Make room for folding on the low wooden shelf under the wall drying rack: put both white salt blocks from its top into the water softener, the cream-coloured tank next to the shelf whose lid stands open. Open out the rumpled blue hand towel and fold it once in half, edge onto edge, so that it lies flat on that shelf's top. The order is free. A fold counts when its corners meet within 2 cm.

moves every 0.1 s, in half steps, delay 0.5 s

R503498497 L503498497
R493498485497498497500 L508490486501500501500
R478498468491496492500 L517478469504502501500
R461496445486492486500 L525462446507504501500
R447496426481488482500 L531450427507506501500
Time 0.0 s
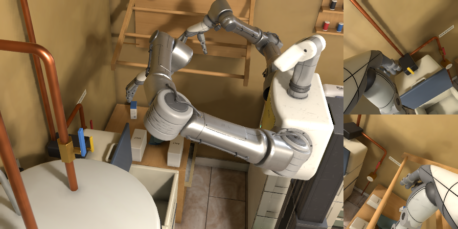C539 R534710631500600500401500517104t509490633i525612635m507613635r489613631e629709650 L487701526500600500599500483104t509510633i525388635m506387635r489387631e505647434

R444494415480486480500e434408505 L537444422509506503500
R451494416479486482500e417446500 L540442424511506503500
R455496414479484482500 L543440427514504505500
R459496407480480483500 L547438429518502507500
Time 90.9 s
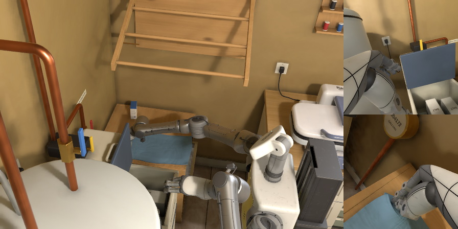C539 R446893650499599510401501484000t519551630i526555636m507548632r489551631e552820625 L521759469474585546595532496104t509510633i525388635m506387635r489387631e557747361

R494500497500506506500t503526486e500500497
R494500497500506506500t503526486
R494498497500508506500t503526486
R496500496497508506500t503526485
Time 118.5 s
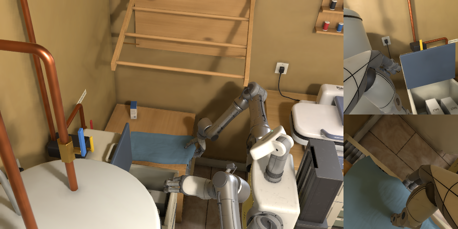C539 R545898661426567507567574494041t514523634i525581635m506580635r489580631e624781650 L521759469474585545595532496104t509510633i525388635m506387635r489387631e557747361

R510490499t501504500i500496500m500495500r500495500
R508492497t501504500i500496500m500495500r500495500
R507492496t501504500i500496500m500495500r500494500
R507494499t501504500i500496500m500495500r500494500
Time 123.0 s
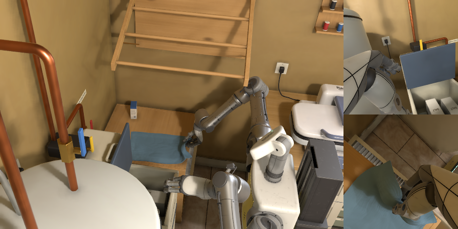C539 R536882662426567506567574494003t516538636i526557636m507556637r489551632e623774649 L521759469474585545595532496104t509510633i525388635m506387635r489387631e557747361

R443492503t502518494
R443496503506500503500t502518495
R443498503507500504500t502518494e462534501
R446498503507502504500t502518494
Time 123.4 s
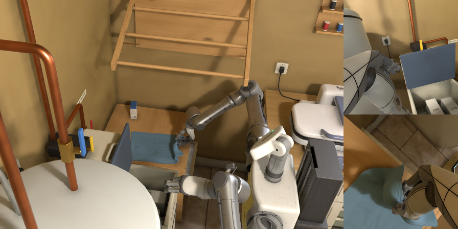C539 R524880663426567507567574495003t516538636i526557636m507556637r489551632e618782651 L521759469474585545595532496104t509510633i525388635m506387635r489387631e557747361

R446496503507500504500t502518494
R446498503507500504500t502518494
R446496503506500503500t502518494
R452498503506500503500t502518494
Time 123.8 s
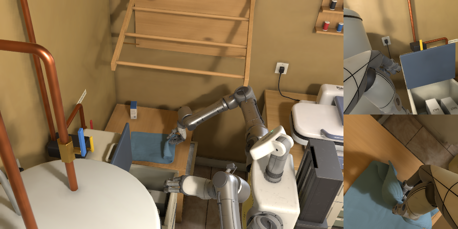C539 R511879664425565509565576498003t516538636i526557636m507556637r489551632e611791652 L521759469474585545595532496104t509510633i525388635m506387635r489387631e557747361

R465498501506500503500t502518494
R482496499t502518494
R496496499t502518494
Rt502518494
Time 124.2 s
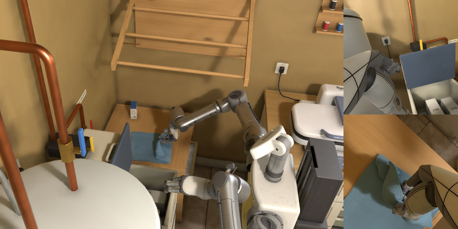C539 R499879665423563512563577501003t516538636i526557636m507556637r489551632e602798651 L521759469474585545595532496104t509510633i525388635m506387635r489387631e557747361

Rt502518494
Rt502518494
Rt502518494
Rt502518494
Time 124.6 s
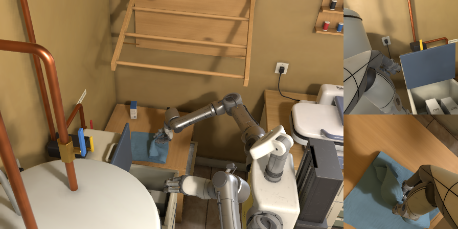C539 R494879666423562513563578503002t516538636i526557636m507556637r489551632e598801650 L521759469474585545595532496104t509510633i525388635m506387635r489387631e557747361

Rt502518494
R497496500501500499500t502518494
R490498499504502493500t502518494
R484498499507502487500t502518494
R480496500510502484500t502518495
R480498500508504483500t502518495
R482498499508504483500t502518495
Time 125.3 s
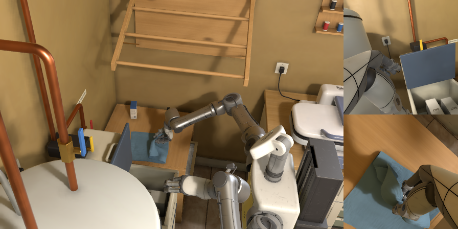C539 R493879666423562514563578503002t516538635i526557636m507556637r489551632e598801650 L521759469474585545595532496104t509510633i525388635m506387635r489387631e557747361

R482498499508502486500t502517495
R482498499508502486500t502517495
R480498497510504484500t502517495
R482498499510504484500t502517495
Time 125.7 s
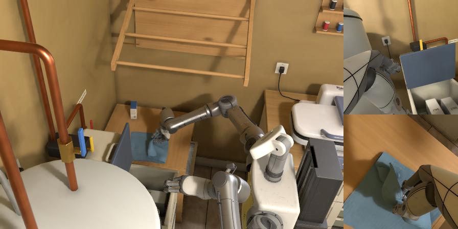C539 R490879666430569519571570506002t516538636i526557636m507556637r489551632e589804648 L521759469474585545595532496104t509510633i525388635m506387635r489387631e557747361

R480498500510502484500t502517495
R480498500510502484500t502517495
R480498497510502484500t502516495
R482498499510504484500t502516495
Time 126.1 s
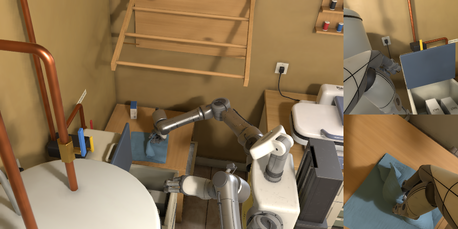C539 R486880666439576524579561509002t516539636i526558636m507557638r489551632e579806645 L521759469474585545595532496104t509510633i525388635m506387635r489387631e557747361

R482498499508504486500t502516495
R484498499507502487500t502516495
R490498499506502492500t502516495
Rt502516495
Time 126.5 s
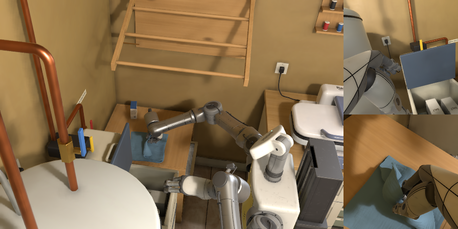C539 R482880667449581530586550511002t517539636i526558636m507557638r489551632e569809640 L521759469474585545595532496104t509510633i525388635m506387635r489387631e557747361

Rt502516495
Rt502516495
Rt502516495
Rt502516495
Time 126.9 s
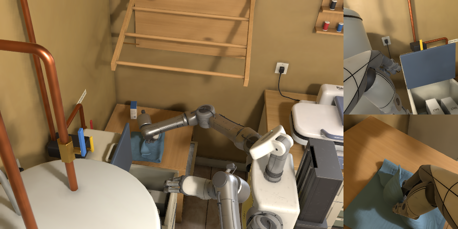C539 R479881667457583535590541512002t517539635i526558636m507557638r489551632e560810634 L521759469474585545595532496104t509510633i525388635m506387635r489387631e557747361

R494502500501498501500t502516495
R483508500501498507500t502516495
R473512501501498510500t502516495
R472514503503496511500t502516495
R473514501501496513500t502516495
R473512501501498513500t502516495
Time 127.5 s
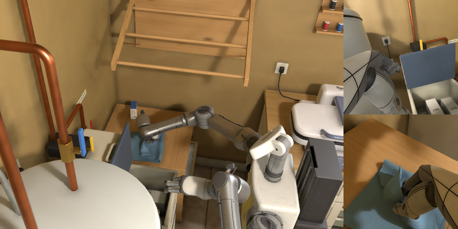C539 R478881667457583536590541512002t517539635i526558636m507557638r489551632e560810634 L521759469474585545595532496104t509510633i525388635m506387635r489387631e557747361

R472514500503498511500t502516495
R473514501503496511500t502516495
R475514503503496511500t502516495
R476512501501498513500t502516495
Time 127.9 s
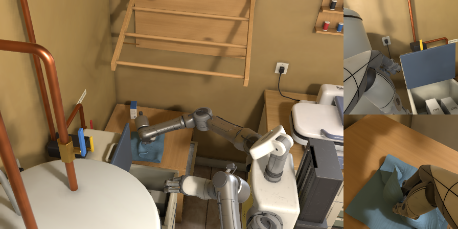C539 R472884668451579536587547515002t517539635i526558636m507557638r489551632e557813632 L521759469474585545595532496104t509510633i525388635m506387635r489387631e557747361

R482508501501498510500t502516495
Rt502516495r500501500
Rt502517495
R501498499t502517495
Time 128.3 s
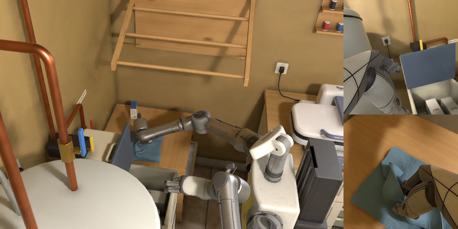C539 R466887668444575536582554517002t517539636i526558636m507557638r489551632e555816629 L521759469474585545595532496104t509510633i525388635m506387635r489387631e557747361

Rt502517495
R499496499t502514495i498494497m500493496r500503501
R497492497t500503498i499504500m500504498r500512501
R494490497t498491498i500516500m500514498r500522501
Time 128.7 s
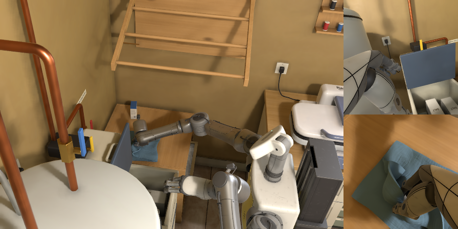C539 R462889669440571535579558518002t517539636i526557636m507557638r489550631e554817628 L521759469474585545595532496104t509510633i525388635m506387635r489387631e557747361

R492488497t498486499i500517500m499513499r500518500
R492488497t498485500i500515500m499515499r500511499
R493488499t499492500i499506499m500508499r500508499
R494488497t500498500
R493488496i500499500r500504500
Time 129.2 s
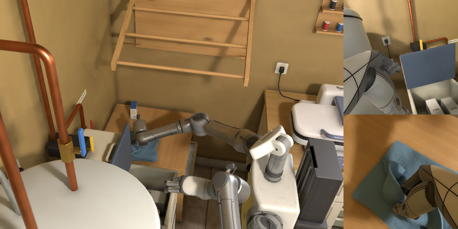C539 R461888668440571535579558518004t517539635i525560636m507560637r489556631e553817627 L521759469474585545595532496104t509510633i525388635m506387635r489387631e557747361

R494490497
hold
hold
hold
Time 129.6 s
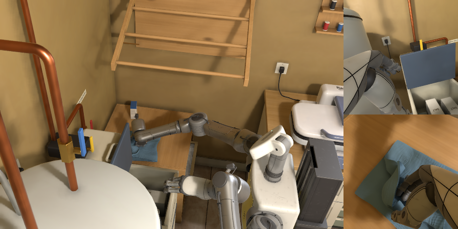C539 R459886668440571535579558518035t514525634i525576635m506576635r489574631e551816626 L521759469474585545595532496104t509510633i525388635m506387635r489387631e557747361

hold
hold
hold
R503496500
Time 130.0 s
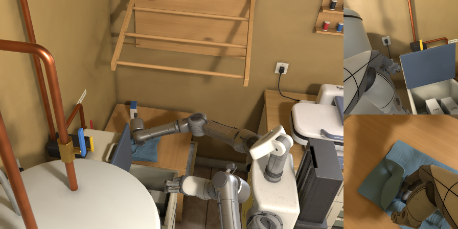C539 R458885668440571535579558518034t514525634i525575635m507576635r489576631e551816626 L521759469474585546595532496104t509510633i525388635m506387635r489387631e557747361

R504496510500502506500
R507494521501502510500
R507494527501502513500
R506492528501502513500
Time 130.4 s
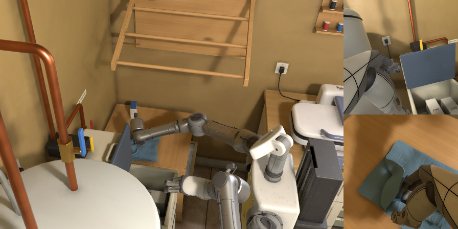C539 R458885668440571535579558518034t514525634i525575635m507576635r489576631e551816626 L521759469474585546595532496104t509510633i525388635m506387635r489387631e557747361

R503492525501500513500
R501492524500500514500
R501494524500502514500
R500494523503502514500
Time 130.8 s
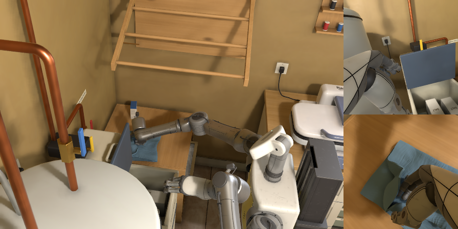C539 R459884672436567537576563518034t514525634i525575635m507576635r489576631e554816628 L521759469474585546595532496104t509510633i525388635m506387635r489387631e557747361

R497494523503502514500
R496494521500502514500
R493494521500502514500
R493492521501502516500
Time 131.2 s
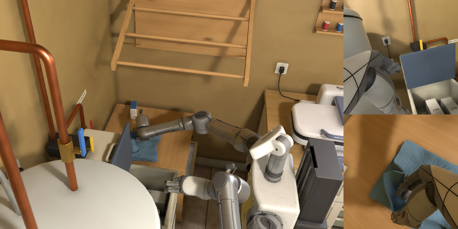C539 R459883677430561538570570517034t514525634i525575635m507576635r489576631e557816631 L521759469474585546595532496104t509510633i525388635m506387635r489387631e557747361

R492494520501502516500
R492494520503502514500
R490494518503502514500
R489494520501502516500
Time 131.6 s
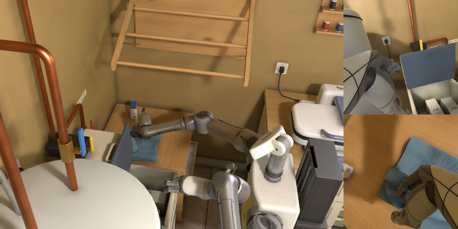C539 R457882682425553539562576517034t514525634i525575635m507576635r489576631e559817632 L521759469474585546595532496104t509510633i525388635m506387635r489387631e557747361

R487496521500502514500
R486496520501502513500
R487494516501502513500
R490494513501502513500
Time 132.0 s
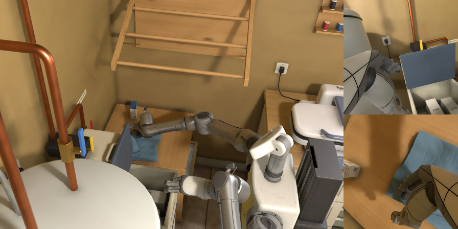C539 R454881687420544541554583517034t514525634i525575635m507576635r489576631e560819632 L521759469474585545595532496104t509510633i525388635m506387635r489387631e557747361

R496496507501502507500
hold
R501496499
hold
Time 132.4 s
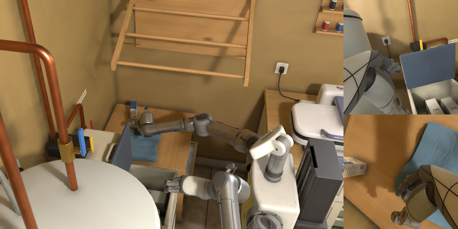C539 R451880692417535543545588516034t514525634i525575635m507576635r489576631e558820630 L521759469474585545595532496104t509510633i525388635m506387635r489387631e557747361

R501494499
R508480497497500500500
R520464494494500500500
R538456496490502499500
R551460494484504499500
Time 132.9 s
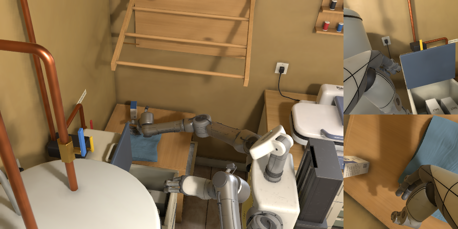C539 R450880693416532544543589516034t514525634i525575635m507576635r489576631e557821629 L521759469474585545595532496104t509510633i525388635m506387635r489387631e557747361

R565474494479504499500
R578488493473504499500
R586496493469504497500
R589498493469504497500
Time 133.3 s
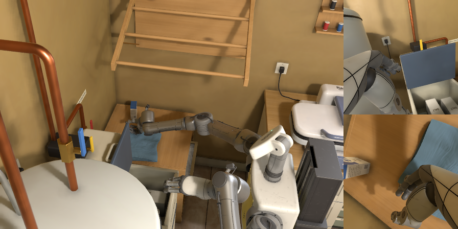C539 R453875692416534543543589514034t514526634i525575635m507576635r489576631e564817635 L521759469474585546595532496104t509510633i525388635m506387635r489387631e557747361

R583498493472504497500
R578498493473502496500
R561498496479502496500e540468514
R542498497484502499500
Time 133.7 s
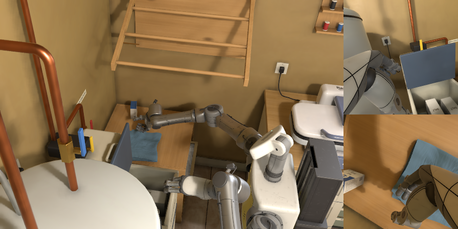C539 R468871691418542540544590497034t514526634i525575635m507576635r489576631e580810644 L521759469474585546595532496104t509510633i525388635m506387635r489387631e557747361

R523498497
hold
R501496499499500499500
hold
